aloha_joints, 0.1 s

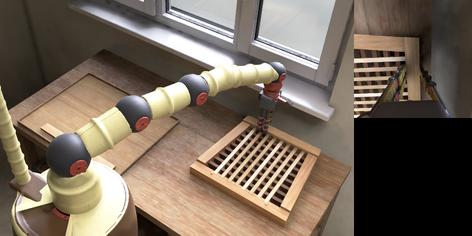R joints 18 78 5 26 -1 70 -107, 843 -271 74, 0 -1 -100, 100 -3 0, 39. Torso joints 259. Base. Camera -485 -761 1388, 59 43 -68, 58 -81 0
[0.319, 1.365, 0.094, 0.460, -0.011, 1.214, -1.861, 0.29, 0.259, 0.000, 0.000, 0.000]

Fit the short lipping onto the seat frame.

[0.319, 1.365, 0.097, 0.461, -0.014, 1.209, -1.860, 0.22, 0.259, 0.000, 0.000, 0.000]
